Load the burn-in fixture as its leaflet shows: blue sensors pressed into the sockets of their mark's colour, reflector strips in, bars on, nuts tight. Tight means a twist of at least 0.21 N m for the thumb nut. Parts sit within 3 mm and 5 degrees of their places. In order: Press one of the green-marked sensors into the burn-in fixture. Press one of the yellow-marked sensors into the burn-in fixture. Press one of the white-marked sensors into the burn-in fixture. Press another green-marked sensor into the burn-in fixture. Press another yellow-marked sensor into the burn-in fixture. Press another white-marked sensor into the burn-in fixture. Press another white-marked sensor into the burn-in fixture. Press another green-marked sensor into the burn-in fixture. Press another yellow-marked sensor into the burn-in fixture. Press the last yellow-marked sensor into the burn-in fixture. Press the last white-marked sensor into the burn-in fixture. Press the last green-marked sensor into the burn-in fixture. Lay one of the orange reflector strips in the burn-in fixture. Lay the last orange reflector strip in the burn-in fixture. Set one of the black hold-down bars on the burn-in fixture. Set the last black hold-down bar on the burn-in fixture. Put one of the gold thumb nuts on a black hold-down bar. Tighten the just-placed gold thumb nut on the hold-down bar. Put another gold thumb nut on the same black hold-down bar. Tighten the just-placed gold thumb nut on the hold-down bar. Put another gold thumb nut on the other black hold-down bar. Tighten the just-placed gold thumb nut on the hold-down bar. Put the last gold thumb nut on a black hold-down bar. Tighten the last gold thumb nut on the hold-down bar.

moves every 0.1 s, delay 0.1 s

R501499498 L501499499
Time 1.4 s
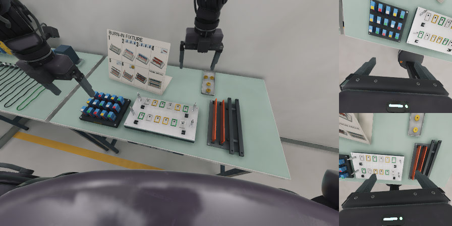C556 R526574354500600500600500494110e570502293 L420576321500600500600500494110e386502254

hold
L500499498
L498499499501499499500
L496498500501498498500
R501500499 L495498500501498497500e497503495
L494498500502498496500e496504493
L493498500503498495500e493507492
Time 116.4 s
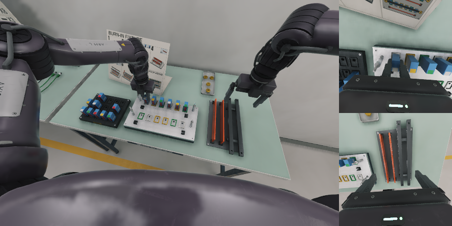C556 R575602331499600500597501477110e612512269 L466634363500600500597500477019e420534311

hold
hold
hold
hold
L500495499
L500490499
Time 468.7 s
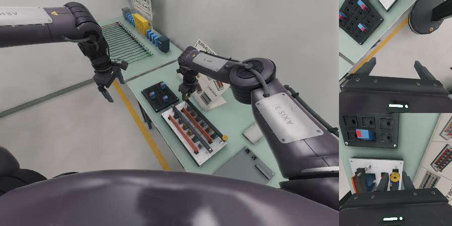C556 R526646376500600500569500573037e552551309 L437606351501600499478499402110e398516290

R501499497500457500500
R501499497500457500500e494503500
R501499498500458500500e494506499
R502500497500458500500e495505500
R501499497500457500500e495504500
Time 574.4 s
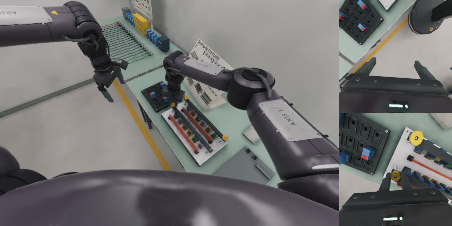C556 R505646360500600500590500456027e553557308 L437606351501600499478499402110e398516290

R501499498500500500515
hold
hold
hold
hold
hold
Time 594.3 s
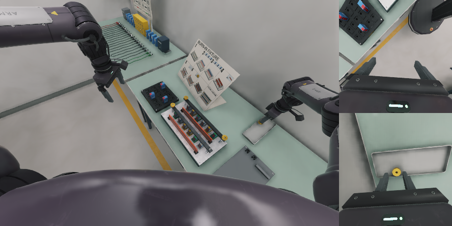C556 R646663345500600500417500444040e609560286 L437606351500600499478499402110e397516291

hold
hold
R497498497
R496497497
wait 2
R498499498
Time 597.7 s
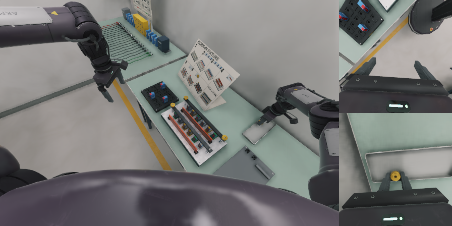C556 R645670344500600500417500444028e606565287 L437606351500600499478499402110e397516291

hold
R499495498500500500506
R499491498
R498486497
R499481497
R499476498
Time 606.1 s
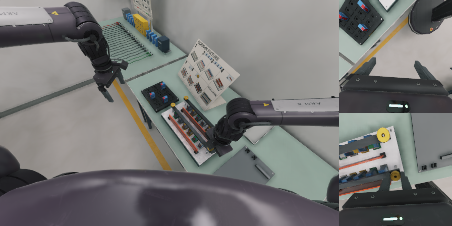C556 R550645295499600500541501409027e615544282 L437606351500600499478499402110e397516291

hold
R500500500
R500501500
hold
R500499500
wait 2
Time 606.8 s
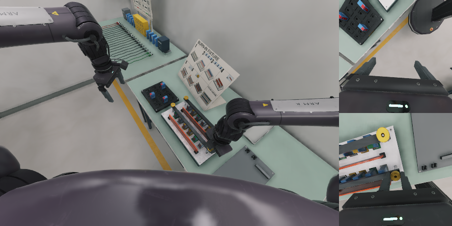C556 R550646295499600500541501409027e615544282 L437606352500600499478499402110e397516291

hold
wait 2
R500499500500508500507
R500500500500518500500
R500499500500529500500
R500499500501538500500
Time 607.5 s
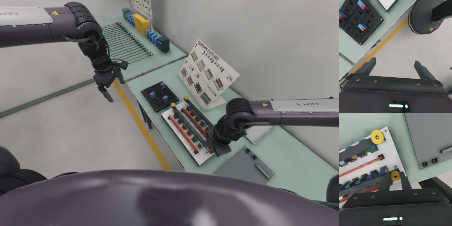C556 R550646295500600500523500403027e615545282 L437606352500600499478499402110e397516291

R500499500501542499500
R500499500500543500500e500503502
R500499500500543500500e500502501
R500499500501543500500e501504499
R500499500501543500500e501504499
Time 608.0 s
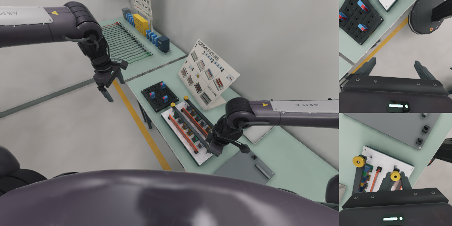C556 R549645295501600500446500416027e615547281 L437606352500600499478499402110e397516291

R500499500500543500500e501503500
R501499499500543500500e501502499
R501499499500543500500
R501500499500543500500
R501500499500543500500
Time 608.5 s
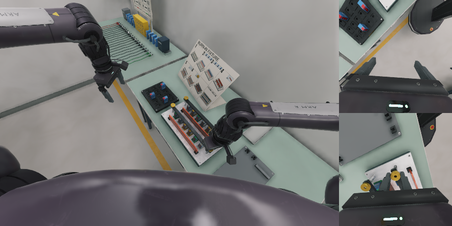C556 R550646295500600500402500483027e616549280 L437607351500600499478499402110e397516291

R500500499500542500500
R500500499500542499500
R500500499500543500500e499502501
R500500499500543500500e500501500
R500500499500542500500e500503499
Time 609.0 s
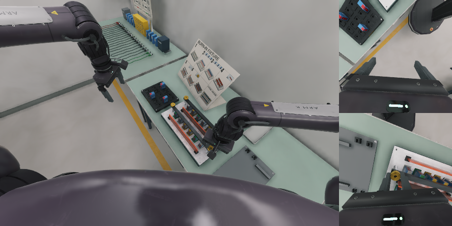C556 R550645295500600499425501566027e617551279 L437606351501600499478499402110e397516291

R500500499500542500500e499502500
R499500499500543500500e498497503
R499500499500543500500e497494504
R499500499500543500500
R499500499500542500500
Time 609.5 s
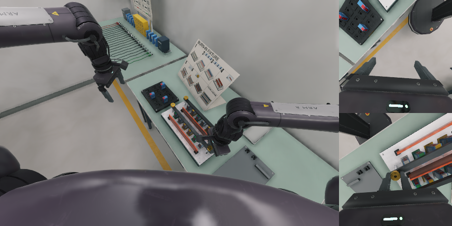C556 R550646295500600499489501599027e616550280 L437606351500600499478499402110e397516291

R499500500500542500500
R500500500500543500500
R500500500500543500500e499502500
R500500500500542500500e498501501
R500500500500542500500e498495503
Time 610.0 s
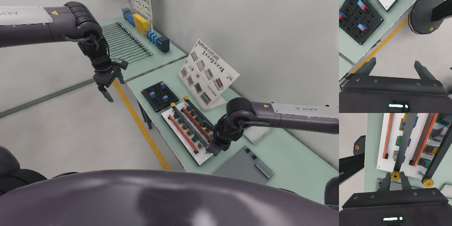C556 R550646295500600499566501576027e617552279 L437606352500600499478499402110e397516291

R500500500501541500500e498494503
R500500501501533500500e499498501
R500500501500522500500e501501500
R500500501500512500500e500501501
hold
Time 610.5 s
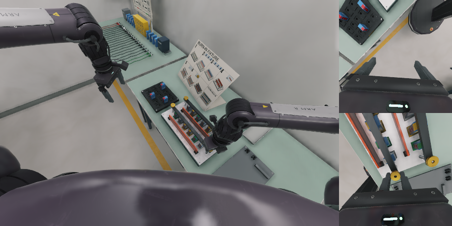C556 R550647295499600499597501526027e617552279 L437607352500600499478499402110e397516292

hold
hold
R500499499500500500500
hold
hold
hold
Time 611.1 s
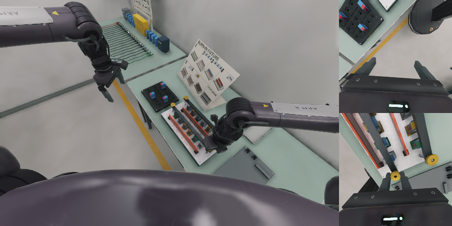C556 R550646295500600499597501524027e617551279 L437606352500600499478499402110e397516291

R500500499500500500514
R500500499500500500510
hold
hold
R500499499500499500500
R500499499501493500500
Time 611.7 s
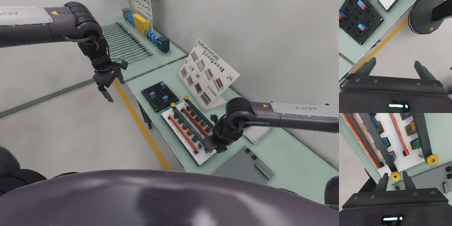C556 R550646295500600499597501524041e617551279 L437606351500600499478499402110e397516291

R500500500501485500500
R500500500501474500500
R500500499500465500500
R501500499500460500500e499495502
R500499499500459500500
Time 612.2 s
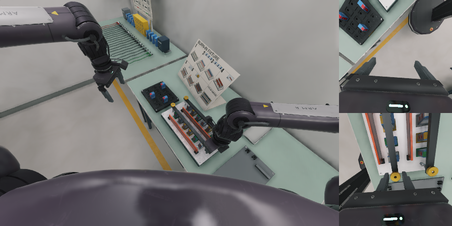C556 R550646295500600500581500558037e616551279 L437606351500600499478499402110e397516291

R500499499500459500500
R500500499500459500500
R500500499500460500500e498496503
R500499499500460500500e498495503
R500499499500459500500e498495503
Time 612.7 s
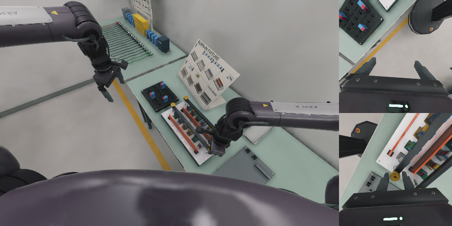C556 R550646295500600499516501599037e616549280 L437606351500600499478499402110e397516291

R501500499500459500500e498495503
R501499499500459500500
R500499499500459500500
R500499499500460500500
R500500498500460500500
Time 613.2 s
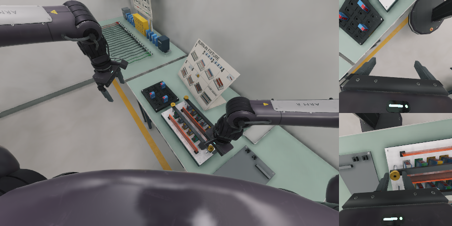C556 R550645296501600499435501576037e615546281 L437605351501600499478499402110e397516291

R500500499500459500500e499494502
R500499499500459501500e498493502 Le502499503
R500500499500459500500e498495502
R500500498500459500500e498497502 Le502504501
R500498499500459500500e498495502
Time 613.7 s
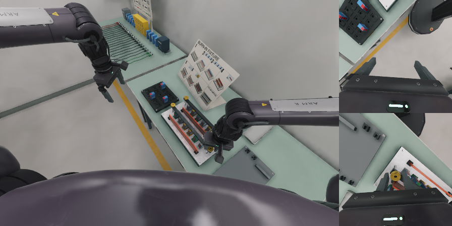C556 R550645295501600499401501516037e614543282 L437605351500600499478499402110e397516291

R500499499501459500500e497494503
R500500498500460500500e499496502
R500499499500460501500e497495502
R500501499500459500500
R500500499500459500500
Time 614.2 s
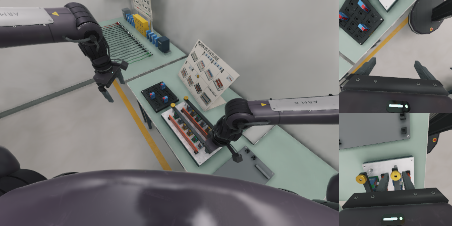C556 R550646295501600500419501442037e613541283 L437606351500600499478499402110e397516291

R500498499500459500500e500501500
R500499498500459500500e503505498
R500500499500459500500e501502500
R501500499500460500500e498497502
R500500499500459500500e498496502
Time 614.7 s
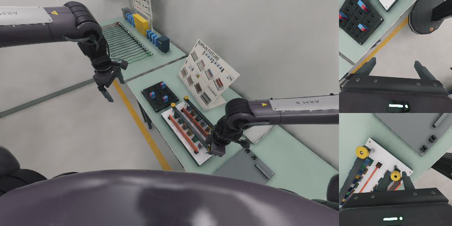C556 R549646295500600501485501401037e613542283 L437606351500600499478499402110e397516291

R499500499500459500500
R500500499500459500500e502506498
R501499499500460500500e503505497
R501499498500467500500e500499500
R500499499500477500500
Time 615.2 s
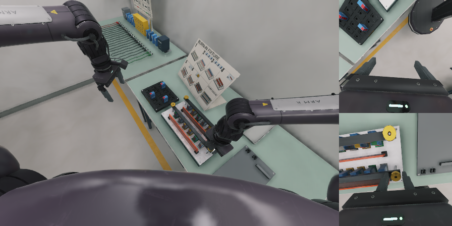C556 R550645295500600501559500419037e614541283 L437605351501600499478499402110e397516291

R500500499500487500500
hold
hold
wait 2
R500499499500500500497
hold
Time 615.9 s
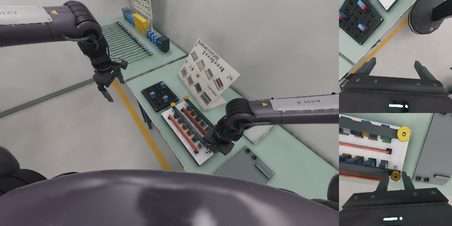C556 R550645295500600500576500435037e613541283 L437605351500600499478499402110e397516291

hold
hold
R500500498500500500497
hold
R500500499500500500497
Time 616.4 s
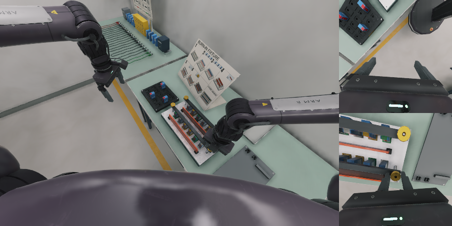C556 R550645295500600500576500435031e613541283 L437605351500600499478499402110e397516291

R500499499
R500499499500500500497
hold
R500499499500501500500
R500499499500508500500
R500500499500517500500
R501500499501528500500
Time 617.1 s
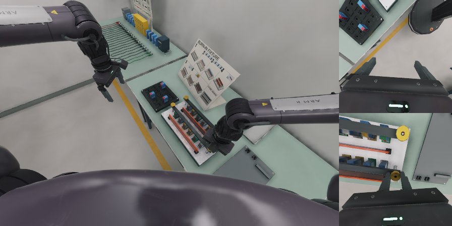C556 R550645295500600500572500431027e613541283 L437605351500600499478499402110e397516291

R501500499501537500500
R500499499500541500500
R500499499500541500500e500503500
R500499499500541500500e500503500
R500499499500541500500e501504499
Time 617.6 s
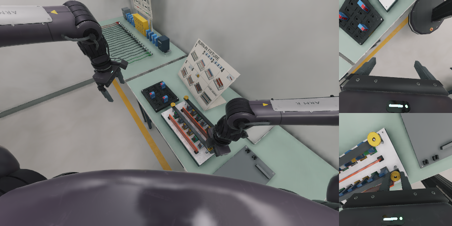C556 R550645295500600500513500401027e614543282 L437605351500600499478499402110e397516291

R500499499501542500500e501502499
R500499499501542500500
R500499499500541500500
R500499500500541500500
R500499499500541500500
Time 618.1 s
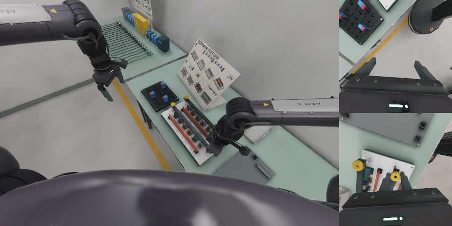C556 R550645295501600500438501421027e615545281 L437605351500600499478499402110e397515291

R500499499501541500500
R500499499501541500500e501503499
R501500499500541500500e500501500
R501500500500541500500e500501500
R501499500500542500500e500503499
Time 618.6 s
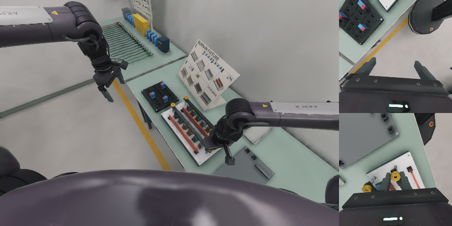C556 R549646295501600500401500489027e616548281 L437606351500600499478499402110e397516291

R500499500500542500500
R500499500500541500500
R501499499500541500500
R501499499500541500500
R501500499500541499500e500501501
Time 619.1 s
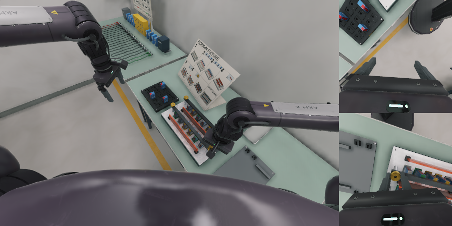C556 R550646295500600499423500563027e617550279 L437606351501600499478499402110e397516291

R501500499500541499500e499501502
R501500499500541500500e500502499
R501499499500542500500
R501500499500541500500
R501500499500541499500e499501502
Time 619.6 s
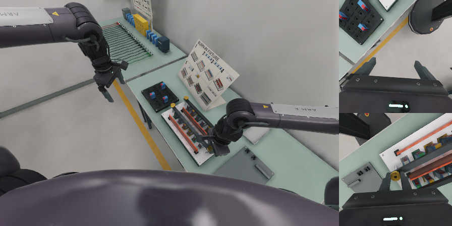C556 R550647295500600499491501600027e617553279 L437607352500600499478500402110e397516291

R501500499500541499500e498494505
R501500499500541500500e498495503
R501500499500541500500e499500501
R501500499500542500500e500502500
R501499499500542500500
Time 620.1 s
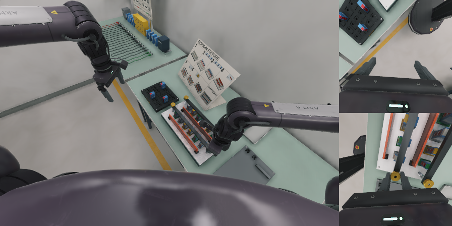C556 R550645295500600499565501576027e617551279 L437605351501600499478499402110e398516291

R501499499500540500500
R501499499500531500500
R501499498500521500500
R501499498500511500500
hold
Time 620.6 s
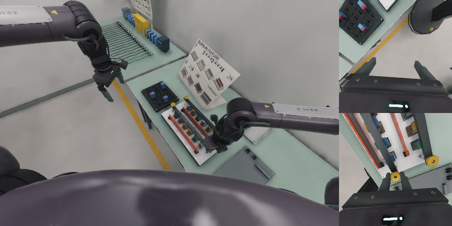C556 R550646295499600500598501522027e617553278 L437605351501600499478499402110e397516291

hold
R500499498500500500510
hold
R500499498500499500500
hold
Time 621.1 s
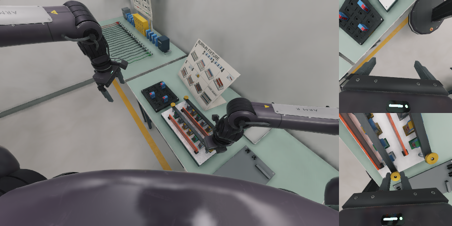C556 R550646295499600500598501519031e617553278 L437605351500600499478499402110e397516291

hold
hold
R500500499500499500500
R500500500500492500500
R500499500500483500500
R500499499500472500500e498495503
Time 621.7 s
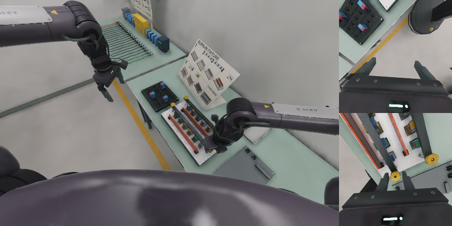C556 R550646295499600500597501524037e617553278 L437605351500600499478499402110e397516291

R500500498500463500500
R500500499500460500500
R500500499500459500500
R500499499501459500500
R501499499501459500500e499494502
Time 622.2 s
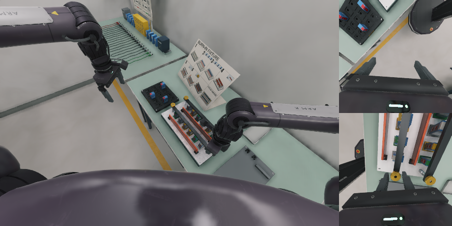C556 R550646295500600499560501580037e617552279 L437606351500600499478499402110e397516291

R501499499500459500500e498493503
R500499499500459500500e498495503
R500500500500459500500
R500500499500459500500
R500499499500459500500
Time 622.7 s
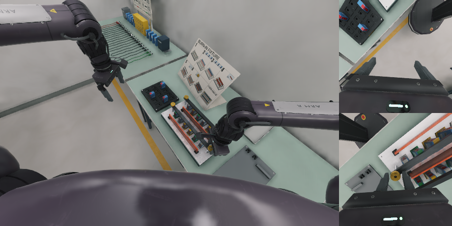C556 R550645295500600499485501599037e616548280 L437605351500600499478499402110e397515291

R500500498500458500500
R500500499500459500500e498495504
R500500499500459500500e497493504
R500499499500459500500e498495503
R500499499500459500500e498496502
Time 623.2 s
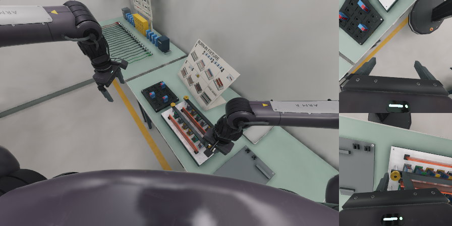C556 R550646295501600499419501559037e615547281 L437606351500600499478499402110e397516291

R501500499501459500500e499497502
R501500499501459500500e499496501
R500499499500459500500e498496502
R499499499500459500500e498495502 Le503499503
R500499499500459500500e498495502
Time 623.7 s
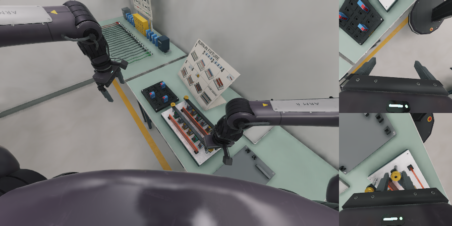C556 R550645295501600500401501484037e614544282 L437605351501600499478499402110e397516291

R500500499500458500500e498496502
R500500498500458500500e498497502
R500498499500459500500e498494502
R500499499500460500500e498495502
R500500499500459500500e498496502
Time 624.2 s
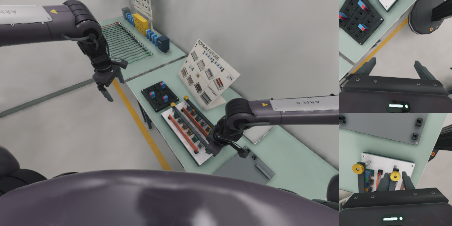C556 R549645295501600501449501414037e613541283 L437605351500600499478499402110e397516291

R500500499500458500500e499495502
R500500499500459500500e501501500
R500500499500459500500e502506498
R501500499500459500500e501502499
R501498499500459500500
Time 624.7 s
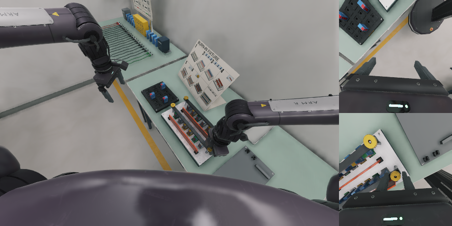C556 R550646295500600501518501402037e614542283 L437606351500600499478499402110e397516291

R500499499500460500500
R500500499500468500500
R500499499500479500500
R500500499500489500500
hold
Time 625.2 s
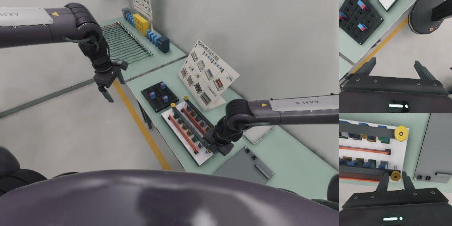C556 R550646295500600500574501432037e613541283 L437606351500600499478499402110e397516291

hold
hold
R501499498
R501499498500500500497
hold
hold
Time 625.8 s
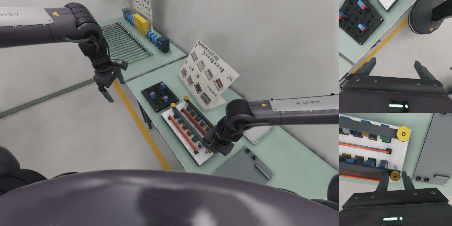C556 R550647295499600500576501435037e613541283 L437606351500600499478499402110e397516291

hold
R500500499500500500497
hold
R500499499500500500497
R500499499
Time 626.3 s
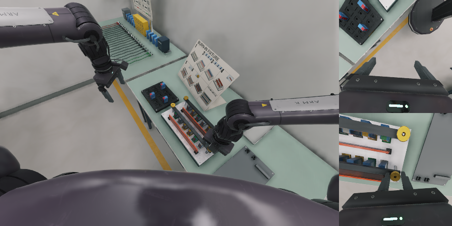C556 R550647295500600500576501435031e613541283 L437606351500600499478499402110e397516291

R500499499500500500497
hold
R500500498500501500500
R500500498500508500500
R500500498500517500500
R500500499500528500500
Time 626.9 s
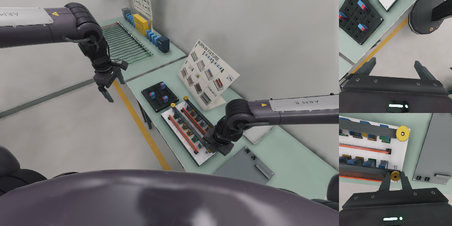C556 R550647295500600500572500431028e613541283 L437606351500600499478499402110e397516291

R500500499500537500500e500502500
R500500499500540500500
R500500499500541500500
R501499499500542500500
R501499499500542500500
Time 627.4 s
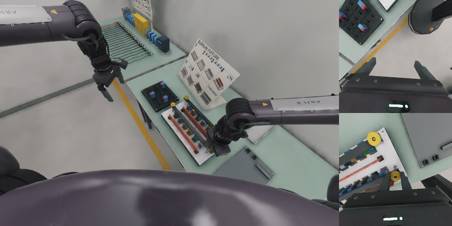C556 R550645295500600500513500401027e614542282 L437605351501600499478499402110e397516291

R501499499500541500500e500503500
R501500499501541500500e500502501
R501500499501541500500
R501500499500541500500
R501500499499541500500
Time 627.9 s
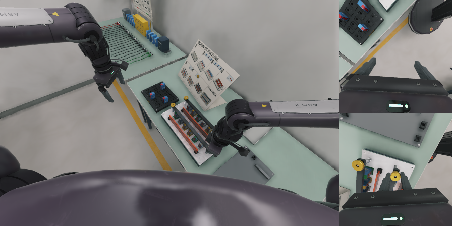C556 R550647295500600501438501421027e615546281 L437607351500600499478499402110e397516291

R501500499500541500500
R501500499500542499500e499502501 Le502500501
R501500499500542500500e499501502 Le504500502
R501500499500541500500
R501500499500541500500
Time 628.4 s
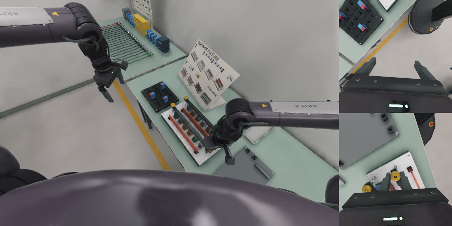C556 R550646295500600500401500489027e616547281 L437606351501600499478499402110e398516291

R501500499500541499500
R501500499500541499500
R500500500500542500500
R500500500500542500500e500503500
R500500499500541500500e499501501
